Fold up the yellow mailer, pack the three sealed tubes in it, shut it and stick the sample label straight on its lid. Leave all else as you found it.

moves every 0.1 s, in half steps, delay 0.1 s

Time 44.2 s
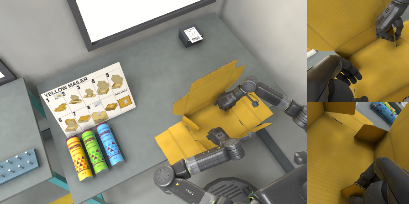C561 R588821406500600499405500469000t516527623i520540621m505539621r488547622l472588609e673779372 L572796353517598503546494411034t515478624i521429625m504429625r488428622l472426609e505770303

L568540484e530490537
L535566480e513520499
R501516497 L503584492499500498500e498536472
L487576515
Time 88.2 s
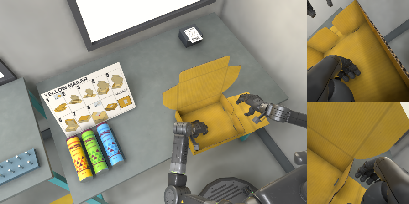C561 R609797398482598510451482585065t515507624i521588626m504587625r487587622l472589609e702780360 L549825370499600500411499454060t515491624i521416625m504416625r487416622l472413609e515792287

R536504545491462486500t500497500l500503499
R546514542497462493500
R557526537501464497500 Li499501500
R573542534507464506500
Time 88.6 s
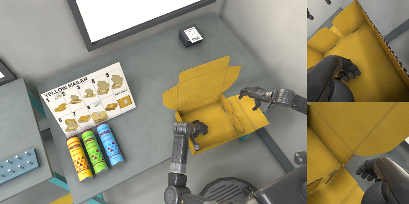C561 R616799405488599503431490572074t515502624i521591625m504591625r487593621l472592608e709773361 L549825370499600500411499454060t515491624i521416625m504416625r487416622l472413609e515792287

R581552533512464512500
R585556531515466513500
R581554526515468513500 Li500500501
R571548505515472517500 Lm499492501
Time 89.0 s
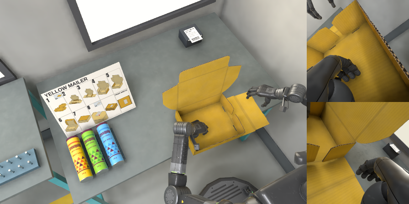C561 R631808412482598506417481552074t515502624i521591625m504591625r487593621l472593608e723764353 L549825370498600500411498454059t515491624i521417625m504416625r487416622l472413609e515792287

R562540478513478523500
R552532456512482525500 Lm499492501
R545528450510484526500 Li500499499
R537526447509486529500 Lm500495501
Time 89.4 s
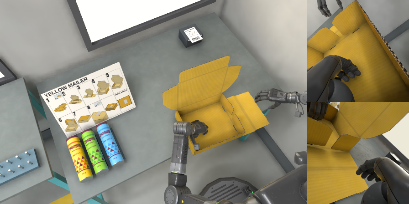C561 R643816409467594511413465536074t515502624i521591625m504591625r487593621l472593608e732758343 L549825370499600499411499454061t515491624i521417626m504413626r487416622l472413609e515792287

R540528439508486532500e510570403 Lm500496501
R550532428509484533500e498580391 Li501499500
R554532422511482537500e486580390 Lm500497502
R552532423511482537500e470582397 Li501498500
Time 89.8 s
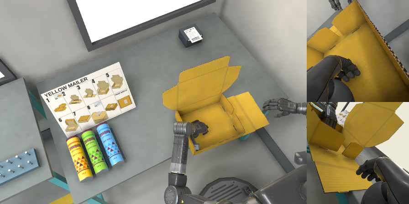C561 R652821398447584513420446525074t515502624i521591625m504591625r487593621l472593608e735769325 L549825370499600500411499454061t515491624i521417625m504413625r487416622l472413609e515792287

R541542428512488534500e452588410
R528558436510496531500e440586422 Lm500498502
R506582446508508527500e431580437
R486598460506518522500
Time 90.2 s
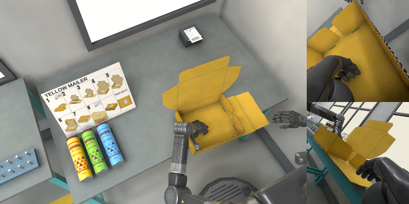C561 R661829384428568515434427515074t515502624i521591625m504591625r487593621l472593608e727785306 L549825370498600500411498454061t515491624i522415625m504414625r487416622l472413609e515792287

R461586478502518514500 Li499501500m501499502
R442554503502512508500
R430522524
R423510534
